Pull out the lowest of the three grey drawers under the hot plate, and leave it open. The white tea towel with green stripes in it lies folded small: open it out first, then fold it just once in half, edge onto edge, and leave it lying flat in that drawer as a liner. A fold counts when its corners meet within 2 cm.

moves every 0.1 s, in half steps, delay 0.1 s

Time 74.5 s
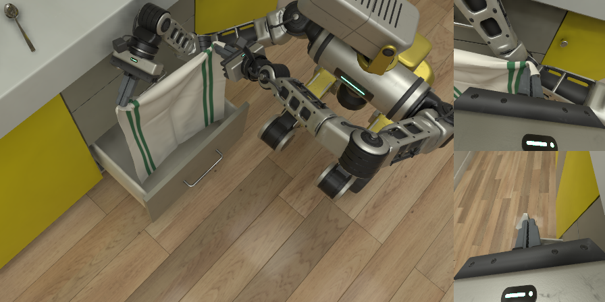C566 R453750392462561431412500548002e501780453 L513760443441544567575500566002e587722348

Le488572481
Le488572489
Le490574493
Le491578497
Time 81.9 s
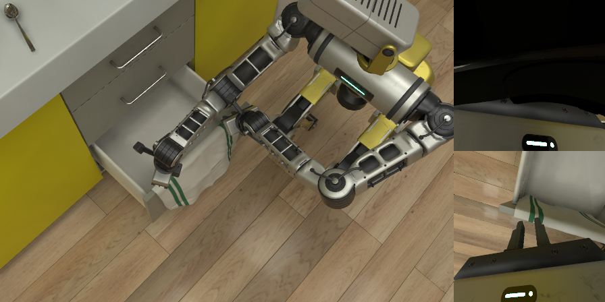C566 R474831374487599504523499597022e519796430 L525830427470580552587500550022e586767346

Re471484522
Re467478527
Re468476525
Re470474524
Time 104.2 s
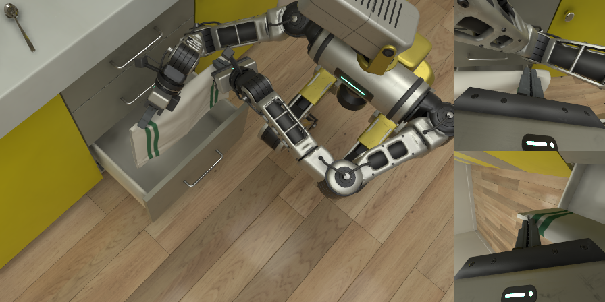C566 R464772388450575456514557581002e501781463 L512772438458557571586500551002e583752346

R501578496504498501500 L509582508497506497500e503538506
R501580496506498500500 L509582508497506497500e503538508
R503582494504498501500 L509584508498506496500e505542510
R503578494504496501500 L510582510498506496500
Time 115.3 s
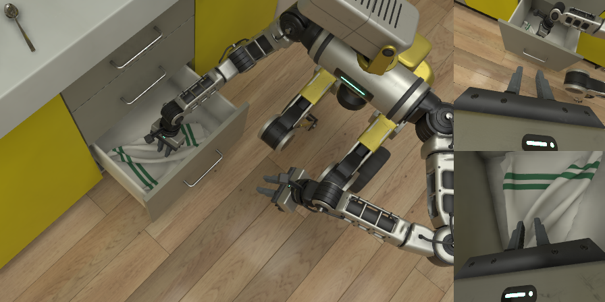C566 R471881416485596478416499554021e534812473 L545799359439570537552500585028e643755308

R526502510506466497500
R526502510504466496500
R523502513504466496500
R526504516503466497500
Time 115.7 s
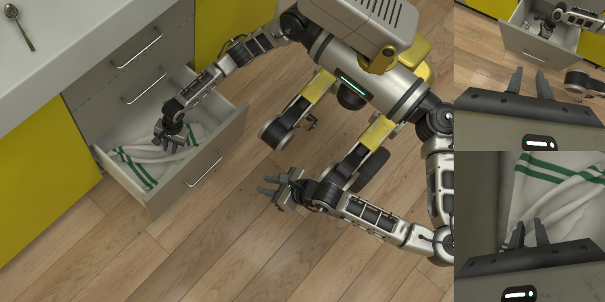C566 R477881419492597479405499530021e533810477 L545799359439570537552500585028e643755308

R529502519496466499500
R532502519493466499500
R532502521492466500500
R532504521490466499500
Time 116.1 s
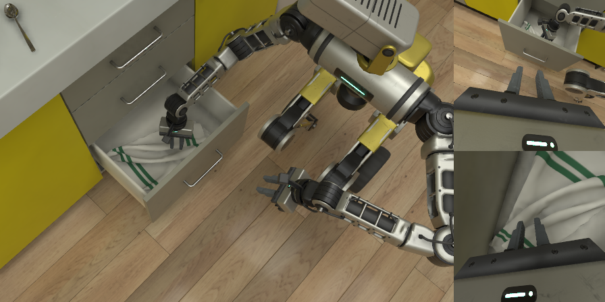C566 R482881422498597476400500508021e534808483 L545799359439570537552500585028e643755308

R531502523490466499500
R531502523493466499500
R529502524493466499500
R528502520492468500500
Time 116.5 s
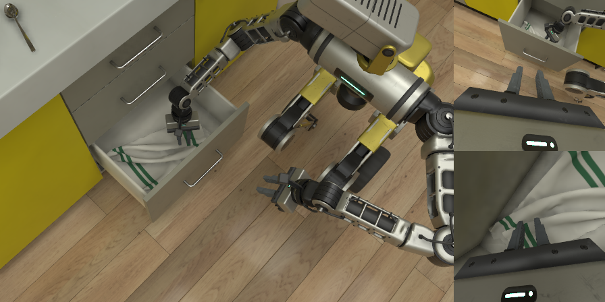C566 R489882427506595470401500483021e535806490 L545799359439570537552500585028e643755308

R517502514494480500500
hold
hold
hold
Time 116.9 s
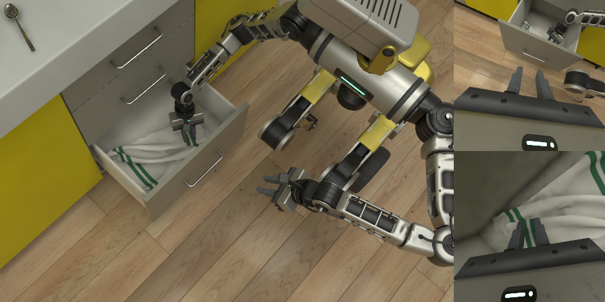C566 R493882430511594468405500468021e536804494 L545799359439570537552500585028e643755308

R527524503503502500500
R553544505506502500500e535518500
R548548504
R524536501501502501500
R511530502
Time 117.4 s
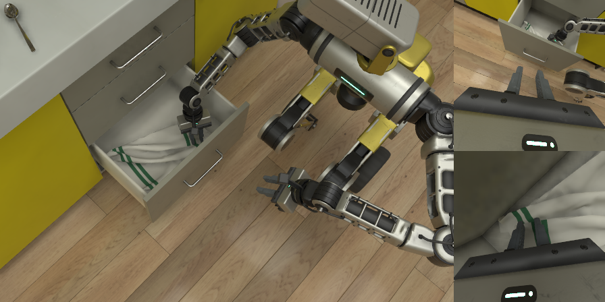C566 R500889431510595470405500469021e541807493 L545799359439570537552500585028e643755308

R504526501
R500516500
hold
hold
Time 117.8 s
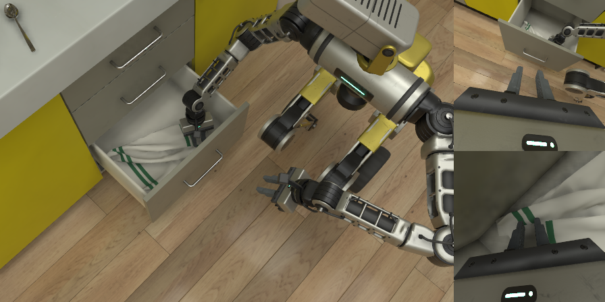C566 R502895431510595470405500469021e542808491 L545799359439570537552500585028e643755308

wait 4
R500502500
R500504500
R500504497
R500504497
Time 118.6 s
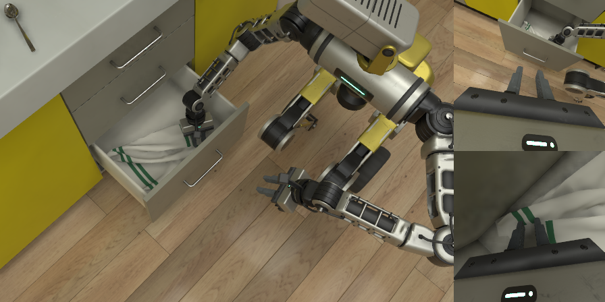C566 R502895431510595470405500469021e542808491 L545799359439570537552500585028e643755308

hold
R501502499
R501502499
hold
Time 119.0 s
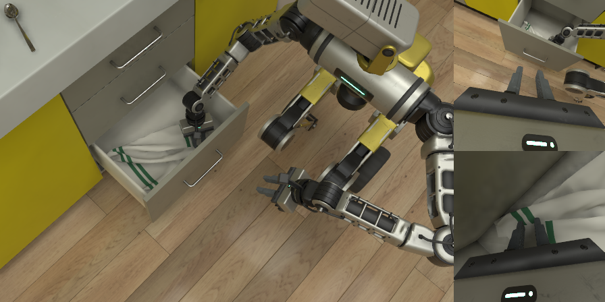C566 R502896430510595470405500469021e542809490 L545799359439570537552500585028e643755308

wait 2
R500502500
hold
R500504500
hold
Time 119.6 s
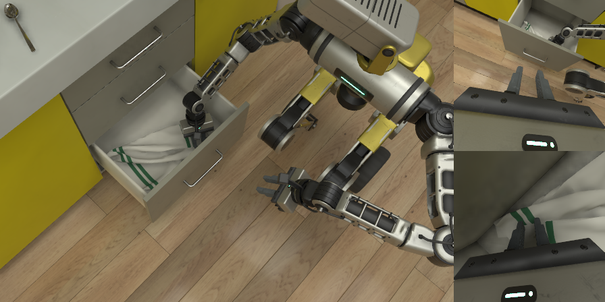C566 R502896430510595470405500469021e542809490 L545799359439570537552500585028e643755308

R501504499
hold
hold
hold
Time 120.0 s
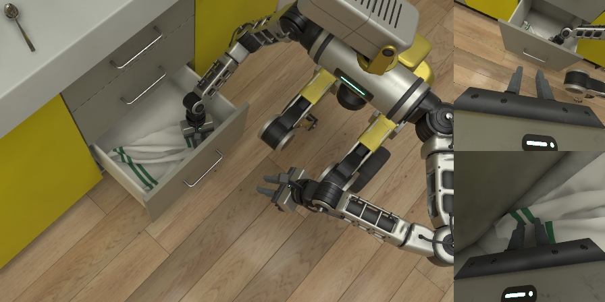C566 R502897430510595470405500469021e542809490 L545799359439570537552500585028e643755308

hold
hold
hold
R500502500
hold
hold
R500502500
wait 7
R500502500500500500490
R500502500500500500490
hold
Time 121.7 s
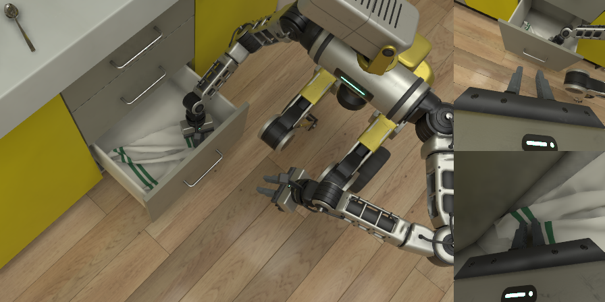C566 R502897430510595470405500469011e542809490 L545799359439570537552500585028e643755308

hold
R500502500500500500494
R500502500500500500494
hold
hold
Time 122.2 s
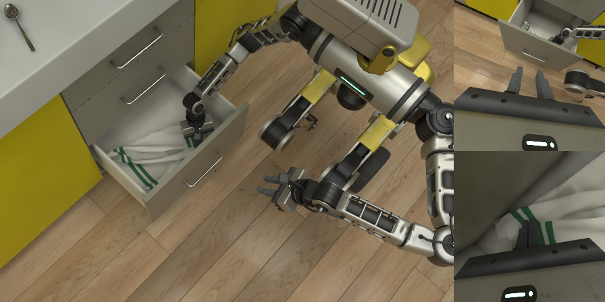C566 R502897430510595470405500469001e542809490 L545799359439570537552500585028e643755308

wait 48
R500496500
R500492500500500500523
R499492501
R499496504
R499500504
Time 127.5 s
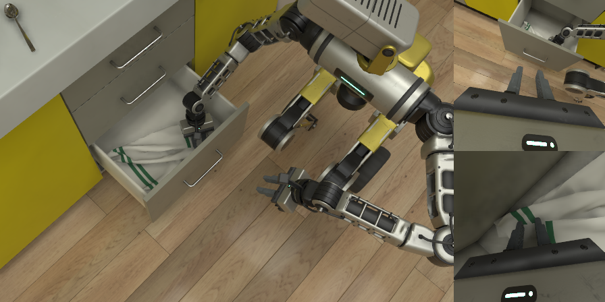C566 R502896430510595470405500469024e542809490 L545799359439570537552500585028e643755308

hold
R500506500
R500510500
hold
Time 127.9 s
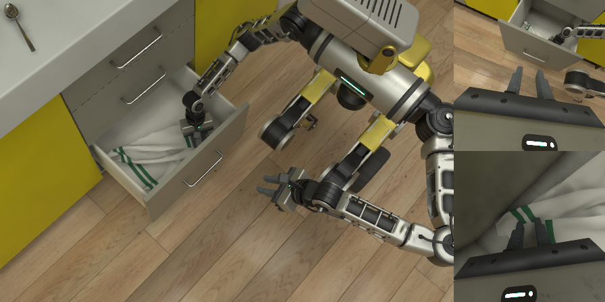C566 R502896431510595470405500469024e542809490 L545799359439570537552500585028e643755308

hold
hold
R500502500
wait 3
R500504500
hold
R500502500500500500490
R500502500500500500490
hold
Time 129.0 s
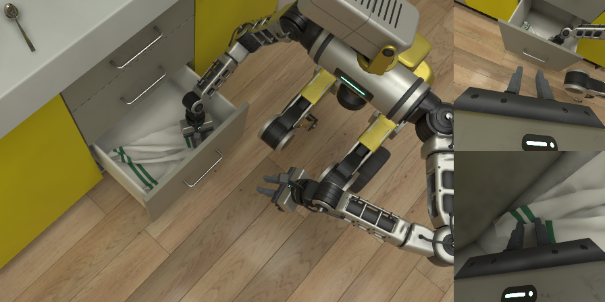C566 R502897431510595470405500469014e542809490 L545799359439570537552500585028e643755308

hold
R500504500501500501495
hold
R501502499500500500500
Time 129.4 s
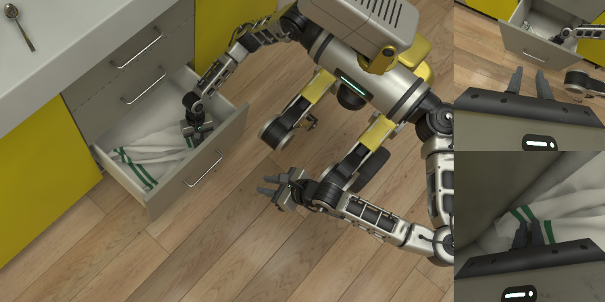C566 R502897431510595470405500469008e542809490 L545799359439570537552500585028e643755308

hold
R500504500500500500495
hold
hold
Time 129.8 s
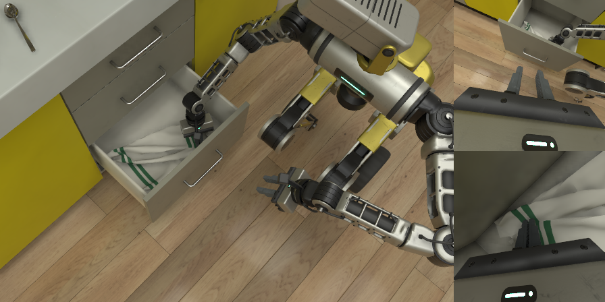C566 R502897431510595471405500469002e542809490 L545799359439570537552500585028e643755308

hold
R491482513501500501500
R481464526504500501500
R474458534507500504500
R470466538510498504500
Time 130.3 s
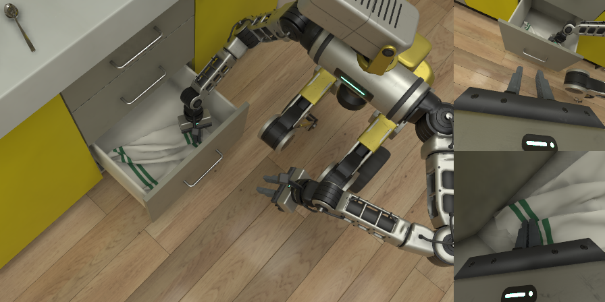C566 R499892435509596473405500469002e541807493 L545799359439570537552500585028e643755308

R465480547519496506500
R462494552529492510500
R461502554533490512500
R460504555533492512500
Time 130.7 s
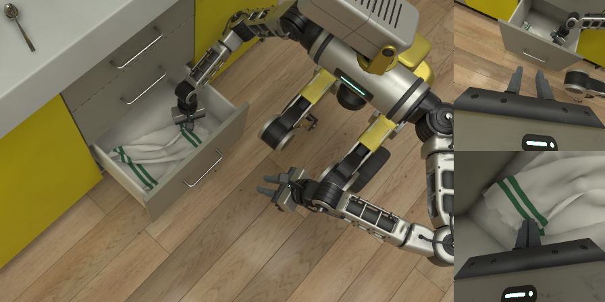C566 R491889446503600492407500464002e535802496 L545799359439570537552500585028e643755308

R462506552532492513500
R465510549533490514500
R468512544532490516500
R469512542532490516500
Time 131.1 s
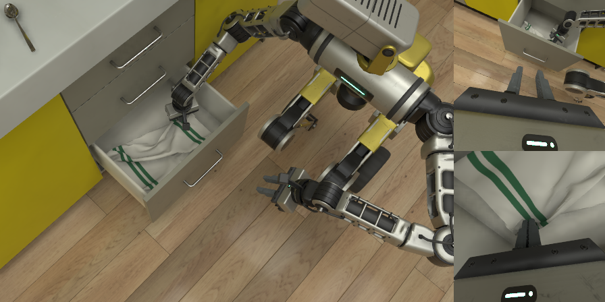C566 R484890456494599513409500459002e532801494 L545799359439570537552500585028e643755308

R470512541532490516500
R469510539532490516500
R469508542532490516500
R468506546530490517500
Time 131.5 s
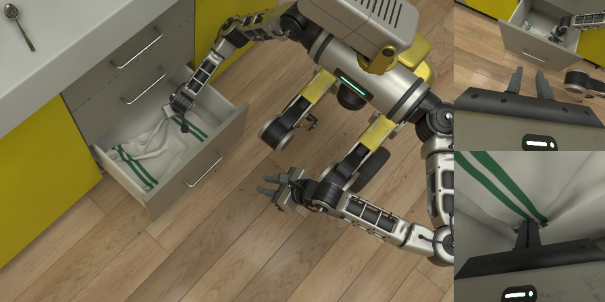C566 R476893466480591537413500452002e530803488 L545799359439570537552500585028e643755308

R468506546529490519500
R469506542528490517500
R473506538523494513500
R474506534517498511500
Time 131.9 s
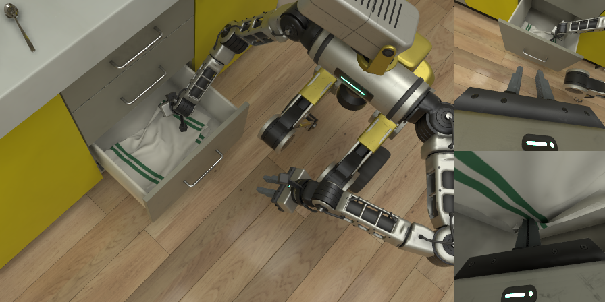C566 R470894474468580551416500446002e529804485 L545799359439570537552500585028e643755308

R476508532516498509500
R478510529516498509500
R486506517
R495502506503500503500
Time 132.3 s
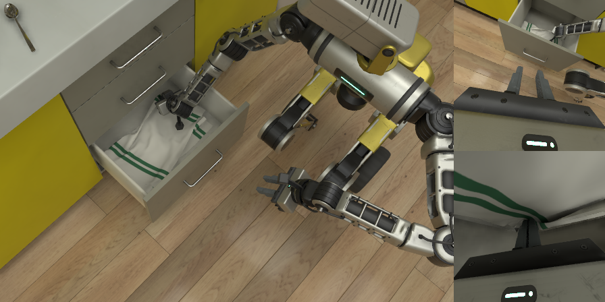C566 R465896481462571559416500445002e528806479 L545799359439570537552500585028e643755308

hold
hold
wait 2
R484492515506494505500
R466482528513490509500
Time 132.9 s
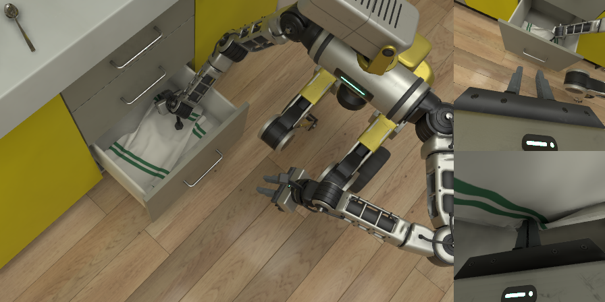C566 R465896481461570559416500445002e528806479 L545799359439570537552500585028e643755308

R457478531515486511500
R459480530515486511500
R464484530513490512500
R468488525510492510500
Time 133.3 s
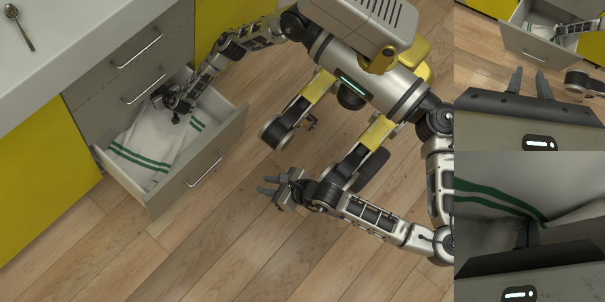C566 R457892487451562562421500438002e526805478 L545799359439570537552500585028e643755308

R473490524509494508500
R471490522509494508500
R474492522509494508500
R475492521509494508500
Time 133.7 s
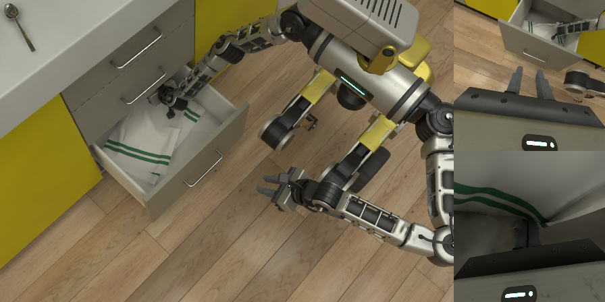C566 R451890492444553564425499434002e525805475 L545799359439570537552500585028e643755308

R485494513506496505500
hold
hold
hold
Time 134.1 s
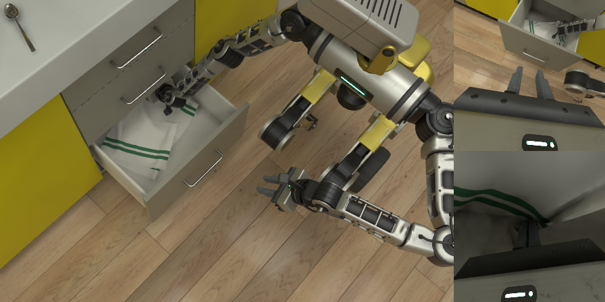C566 R447888495441549564427499432002e524806472 L545799359439570537552500585028e643755308

R504516498497500494500
R507528493493500490500
R507528490491500492500
R505520494494500495506
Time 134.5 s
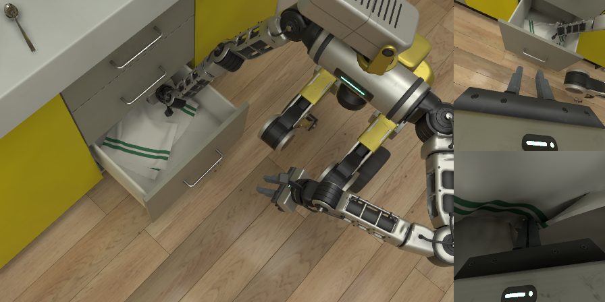C566 R448893494443554562426500432002e524806468 L545799359439570537552500585028e643755308

R504512496496500496500
R501504499499500499513
hold
R501500499500500500509
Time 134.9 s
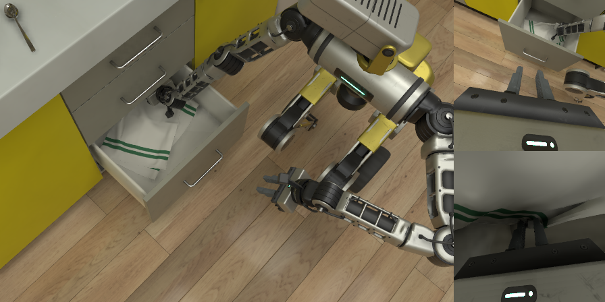C566 R449894494444556561426500432018e524806466 L545799359439570537552500585028e643755308

R504494496
R508490491
R518482478
R531476463499500499500
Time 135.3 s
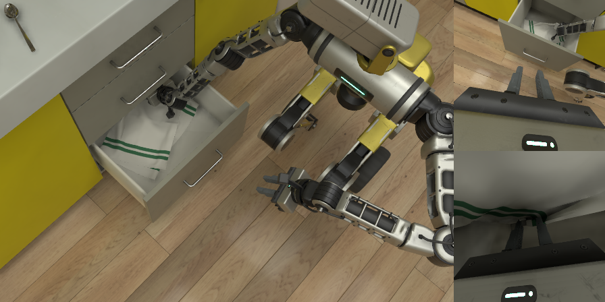C566 R450893492444556561426500432027e524806470 L545799359439570537552500585028e643755308

R543482450491506492500
R551494439484512485495
R555500429478514482500
R560504427477516481500
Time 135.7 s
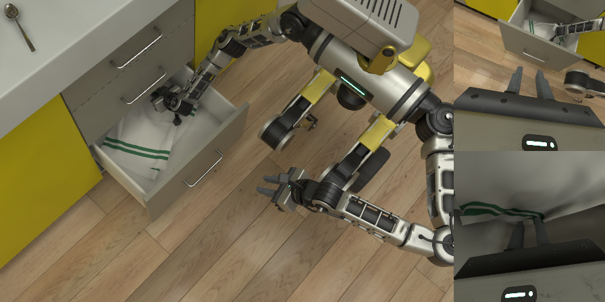C566 R460890480451564559423500436022e527805481 L544799359439570537552500585028e643755308

R551504439475518483500
R543502450474520484500
R537500460475522485500
R535502462475522485500
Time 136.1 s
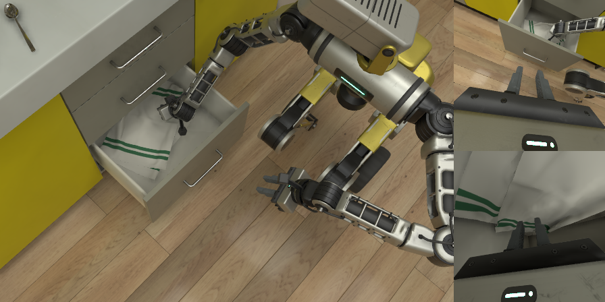C566 R471890468468580551415499447022e529805483 L545799359439570537552500585028e643755308

R537502460475522485500
R534500463475520485500
R520500478484512491500
R507500493
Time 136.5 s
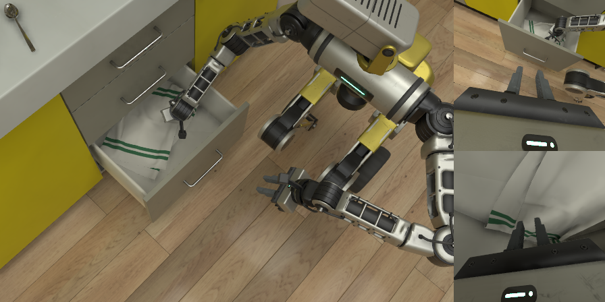C566 R478890460483590540408500460022e530805484 L545799359439570537552500585028e643755308

hold
hold
R523508508490494496500
R546514515481488491500
R549518518481486491500
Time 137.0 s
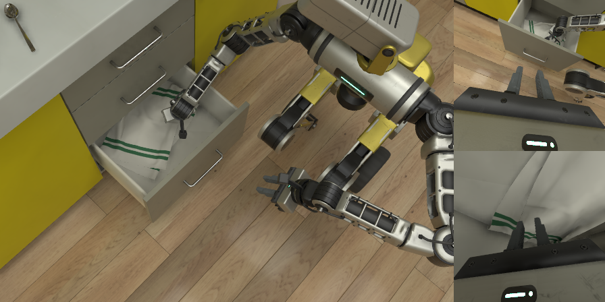C566 R480891460484592536409500460022e531805487 L544799359439570537552500585028e643755308

R536520514484488494500
R522526509490494496500
R509526503
R501518499
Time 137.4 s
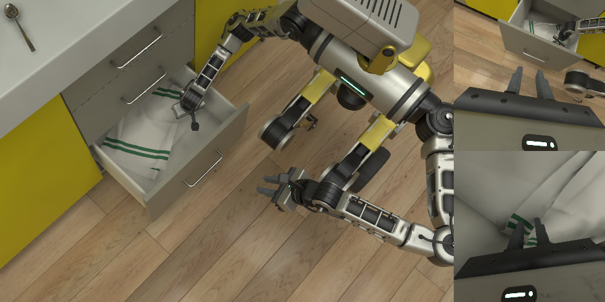C566 R488895464486596525412500452022e535803495 L545799359439570537552500585028e643755308

hold
R500500500
hold
hold
hold
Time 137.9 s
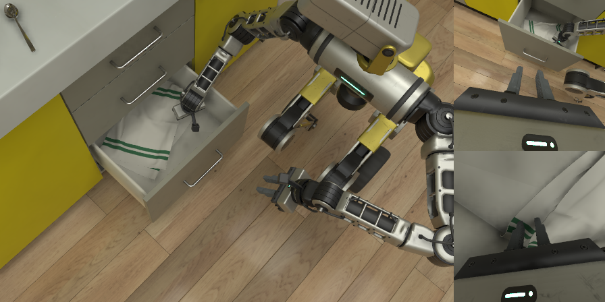C566 R488897463487596524412500452022e536804494 L545799359439570537552500585028e643755308

R500502500
R499504501
R499506501
hold
R501506501500500500490
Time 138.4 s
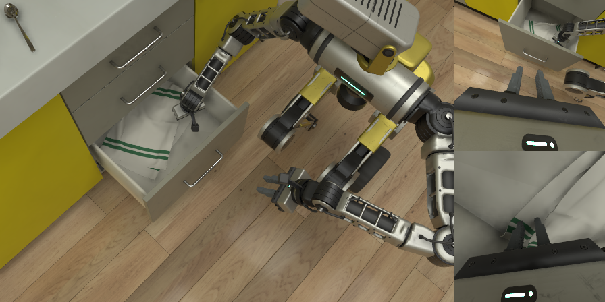C566 R488898464487596524412500452022e535804493 L545799359439570537552500585028e643755308

R501506501500498500490
R501504501
R501504501500500500500
R501504501500500500496
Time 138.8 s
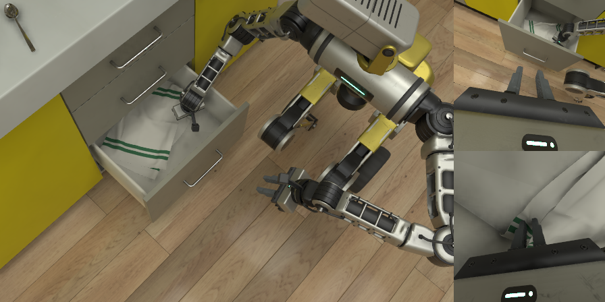C566 R488898464486596524412500452013e535804494 L545799359439570537552500585028e643755308

hold
R501504501500500500495
hold
R501506501
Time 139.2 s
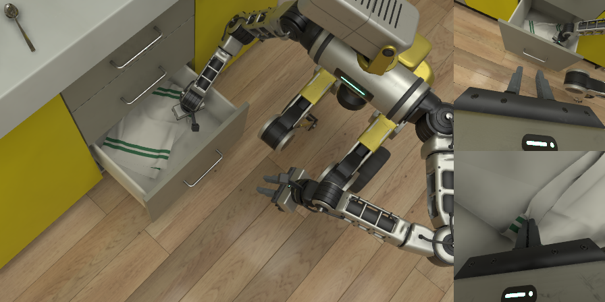C566 R488898464486596524412500452002e535804494 L545799359439570537552500585028e643755308

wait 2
R505496488496502496500
R510492477488504492500
R512492467484506491500
R513494463483506492500
R515496457483506492500
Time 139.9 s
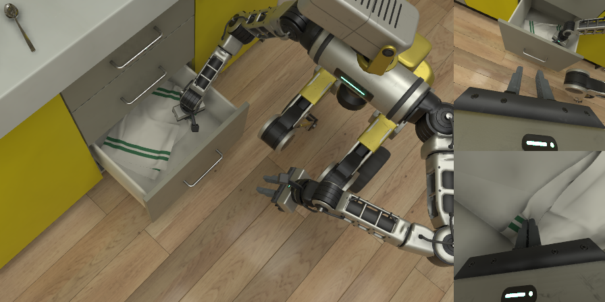C566 R490896458492598516411500455002e535804494 L545799359439570537552500585028e643755308

R515500457481506491500
R513500460484506494500
R512502470488504495500
R510502474491504495500
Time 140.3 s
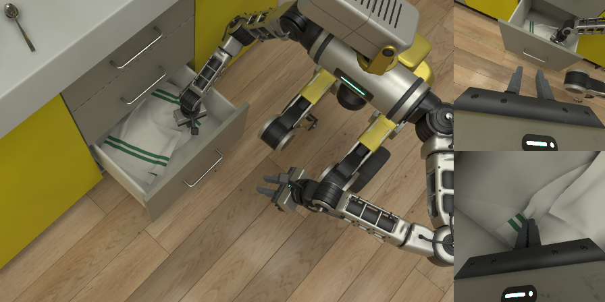C566 R493896450498600505409500458002e536805493 L545799359439570537552500585028e643755308

R509504478491504495500
R505502486
hold
R500500500
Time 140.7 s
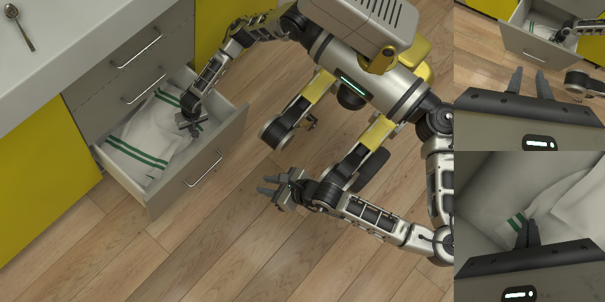C566 R494897446500600500408501460002e537806491 L545799359439570537552500585028e643755308

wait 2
R503502506
R508502512
R508500515499498501500
R506500514
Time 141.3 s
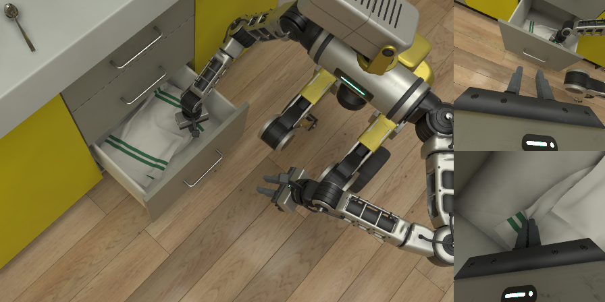C566 R495897448500600500408500460002e537805494 L545799359439570537552500585028e643755308

hold
R501502501500500500510
R500500500500500500508
hold
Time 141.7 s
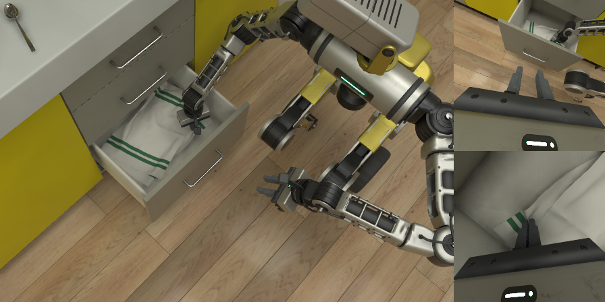C566 R496897449500600500409500459005e538804494 L545799359439570537552500585028e643755308

R500500500
R500500500500500500511
hold
hold
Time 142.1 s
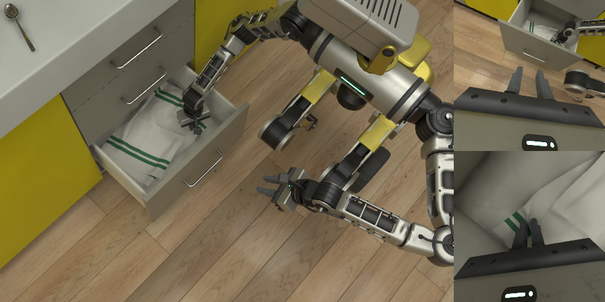C566 R496897449500600500409500459021e538804494 L545799359439570537552500585028e643755308

hold
R500498500
R499486501504500501500
R496474504507498504500
R490466510512496505500
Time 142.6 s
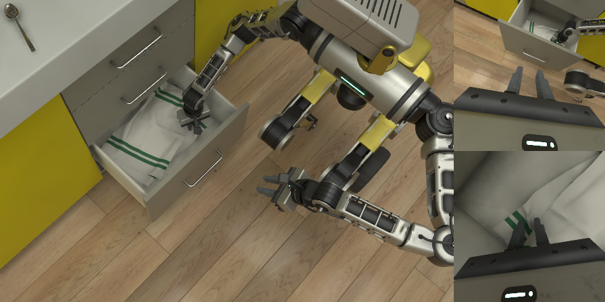C566 R496895449499600501409500459021e538804495 L545799359439570537552500585028e643755308

R484468520514496505500
R473478535519496509500
R463488545524494512500
R474496531517496508500
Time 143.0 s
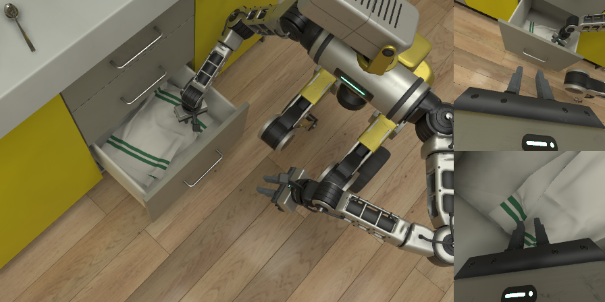C566 R491889455493599513410500456021e535801497 L545799359439570537552500585028e643755308

R489498512
hold
hold
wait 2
R495520512500490500500
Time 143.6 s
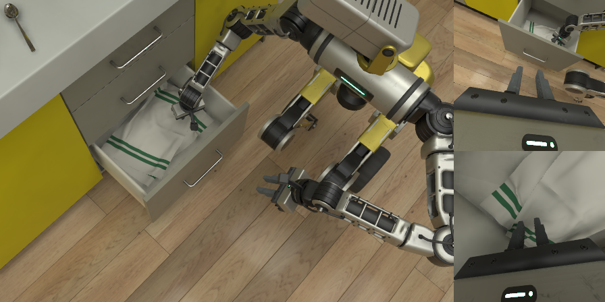C566 R489889458490598518411500455021e534800497 L545799359439570537552500585028e643755308

R489538520500482500500
R492540514500486500500
R496530504
R499516499
